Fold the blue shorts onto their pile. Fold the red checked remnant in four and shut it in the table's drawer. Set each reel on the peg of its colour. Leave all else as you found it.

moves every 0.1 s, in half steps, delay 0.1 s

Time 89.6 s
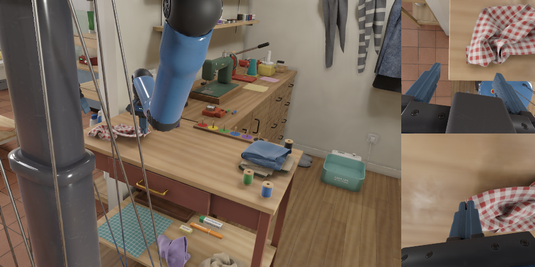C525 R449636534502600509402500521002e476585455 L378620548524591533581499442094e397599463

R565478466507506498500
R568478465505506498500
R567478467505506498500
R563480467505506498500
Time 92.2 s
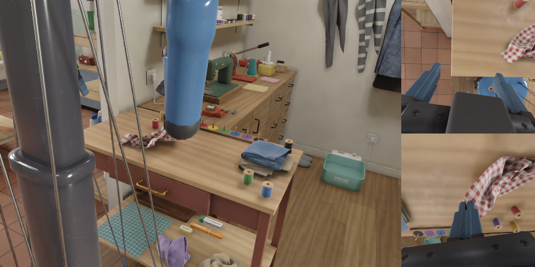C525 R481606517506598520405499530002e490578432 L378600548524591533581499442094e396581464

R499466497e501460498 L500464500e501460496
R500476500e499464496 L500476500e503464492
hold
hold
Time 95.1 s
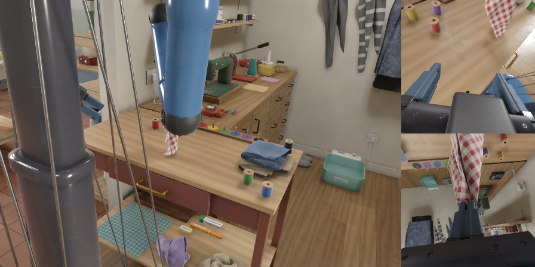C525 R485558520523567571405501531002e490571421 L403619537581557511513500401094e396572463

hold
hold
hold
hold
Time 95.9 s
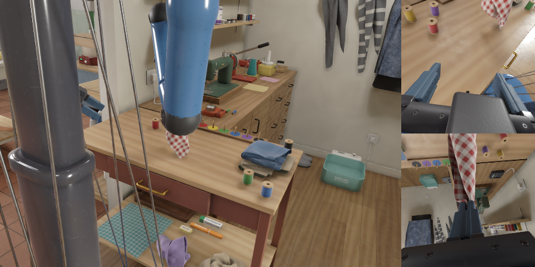C525 R485558520523567571405501531002e490571421 L404619537581557511513500401094e396572463

hold
hold
hold
hold
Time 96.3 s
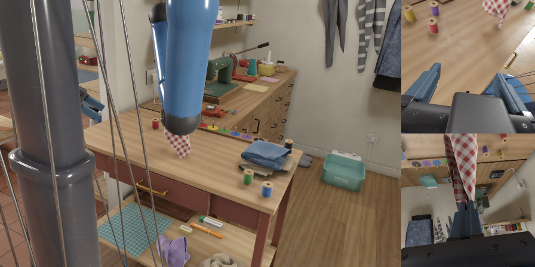C525 R485558520523567571405501531002e490571421 L404619537581557511513500401094e396572463

hold
hold
hold
hold
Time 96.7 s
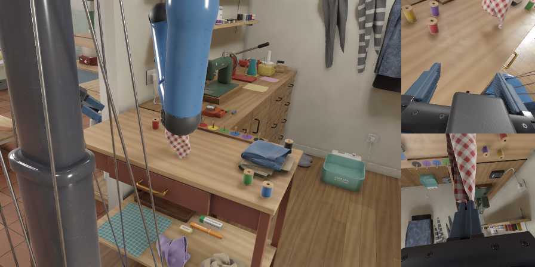C525 R485558520523567571405501531002e490571421 L404619537581557511513500401094e396572463

hold
hold
hold
hold
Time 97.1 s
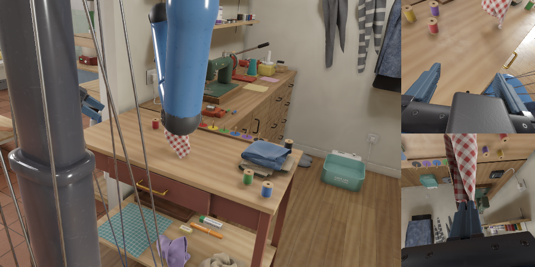C525 R485558520523567571405501531002e490571421 L404619537581557511513500401094e396572463

hold
hold
hold
hold
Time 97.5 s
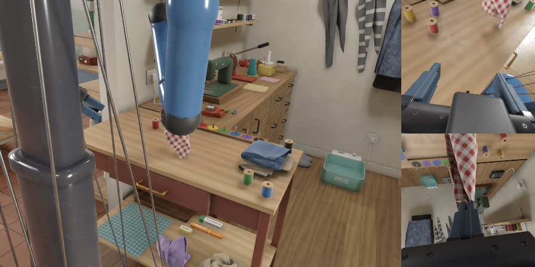C525 R485558520523567571405501531002e490571421 L404619537581557511513500401094e396572463

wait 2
R504500506502504501500 L512498502499498502486
R509498512503510499500 L526498505499496502500
R514496515501514498500 L536496506501492503500
R515494518503518499500 L543496509501490504500
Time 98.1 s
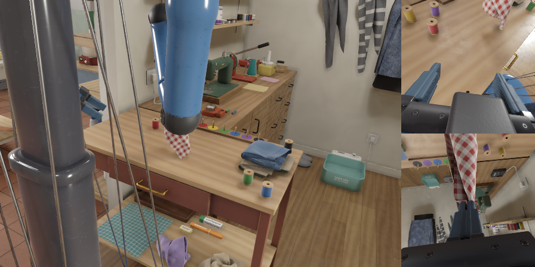C525 R486558521526566570406501534002e490571422 L406619538581558511514500401094e397572462

R515494522503520497500 L549496511499488504500
R517494525503522497500 L555494511499488504500
R518494526503524497500 L558494510499488504500
R520494526503526497500 L560494511499486504500
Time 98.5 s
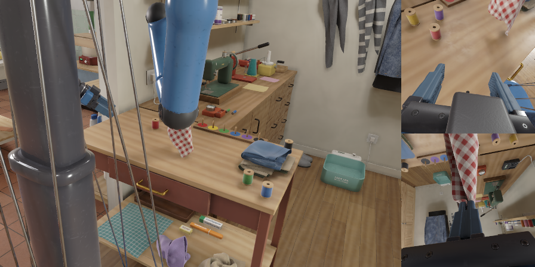C525 R490556527539564566413501550002e487569430 L419618540577561518523500403080e400572454

R522492529503528497500 L561494509501486504500
R523492531503530497500 L559496506501486503500
R523492530503530497500 L556496505499486502500
R522492529503528497500 L553496500499486502500
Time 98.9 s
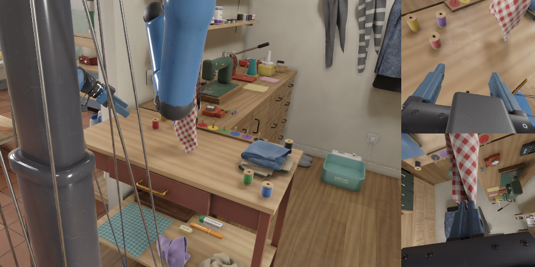C525 R494555532552562559424502565002e484567438 L431617542573563525532500405080e400571449

R522492529503528497500 L550496497499486502500
R520494528503528497500 L551496493499488502500
R520494526503526497500 L554496492500488500500
R518494526503526497500 L557498488500486500500
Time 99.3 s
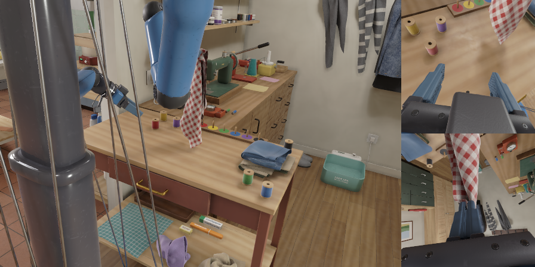C525 R499554540567559546442502582002e481562450 L444616541569565532542500409080e396570442

R517494523503524497500 L557498488499486502500
R516494521503520497500 L555496488499486502500
R512494519503518499500 L553498487499486502500
R511496517503516499500 L552498486500488500500
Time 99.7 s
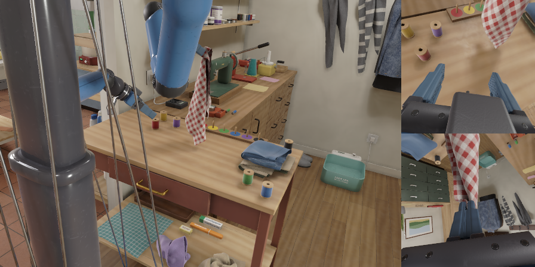C525 R503553544574557536456501590002e480558456 L455616539564566538551500414080e392570441

R509496512503512499500 L546496489500490500500
R506496508501508498500 L539496491500490500500
R503498503500506500500 L531498492500492500500
L522498493498494499500
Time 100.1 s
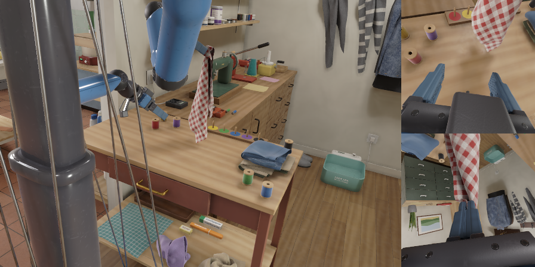C525 R505552547578556529465500594002e479555461 L465615537560567544558501419080e388570443

L512498496
L503498499500500500500
L498500499
hold
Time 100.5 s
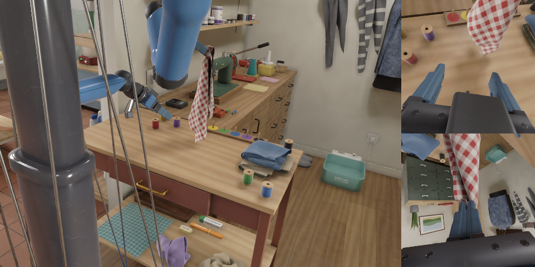C525 R505552547578556528466500594002e479554462 L468615536559567545561500420080e387570444

hold
L500500500
hold
hold
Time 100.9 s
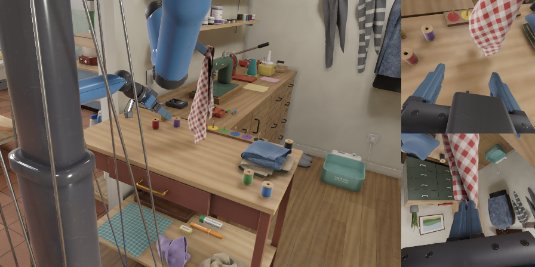C525 R505552547578556528466500594002e479554462 L468615536559567545560500420080e387570444

hold
hold
hold
hold
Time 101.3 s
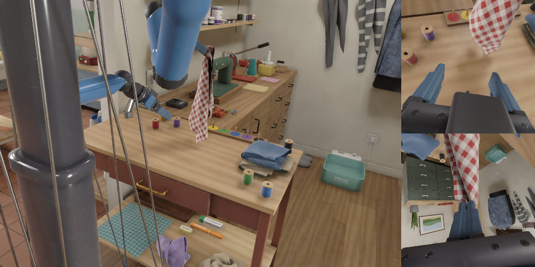C525 R505552547578556528466500594002e479554462 L468615536559567545560500420080e387570444

hold
hold
R500498500506502502500
R499498502509506503500
R499500502513510505500
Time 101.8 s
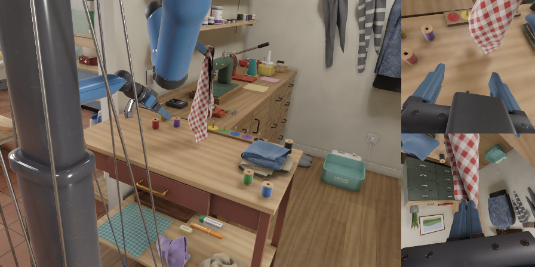C525 R505552547578556529467497594002e479554462 L468615536559567545560500420080e387570444

R499500502515512505500
R497500501517512506500
R497498503521514507500
R497498503523516508500
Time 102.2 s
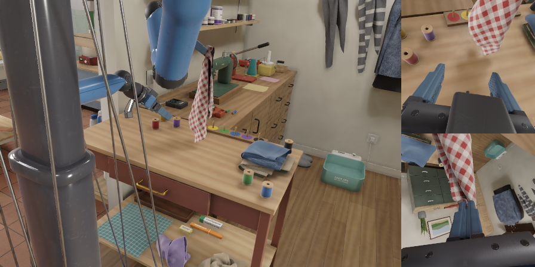C525 R505552548578556528475487596002e479554462 L468615536559567545560500420080e387570444

R497500501524518509500
R499500502524518509500
R499500504526518509500
R496498505528520510500
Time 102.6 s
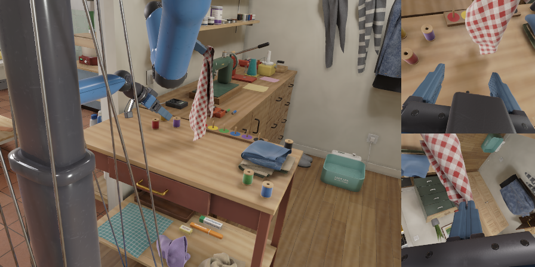C525 R504552548578556528489468594002e478554462 L468615536559567545560500420080e387570444

R497498503528520510500
R497498503528520510500
R497500503530520511500
R497500503530520511500
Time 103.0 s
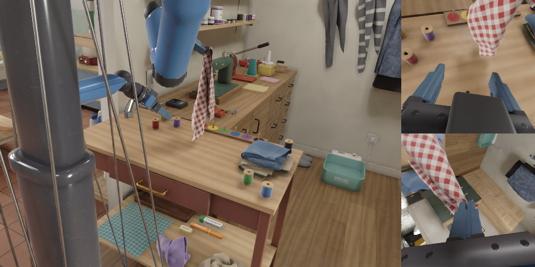C525 R504552549578556528506448585002e478553463 L468615536559567545560500420080e387570444

R497500503528520512500
R497498503528520512500
R499500504528520510500
R499500504526520509500
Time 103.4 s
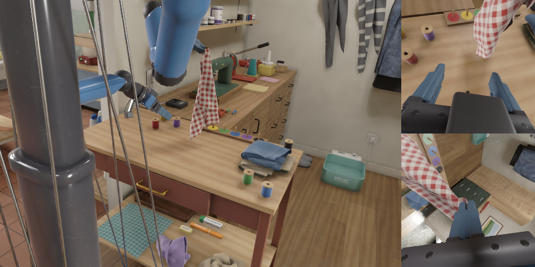C525 R503552550578556529523432570002e478552464 L468615536559567545560500420080e387570444

R497500503524518509500
R497498503524516509500
R497498503523516508500
R497498501521516507500
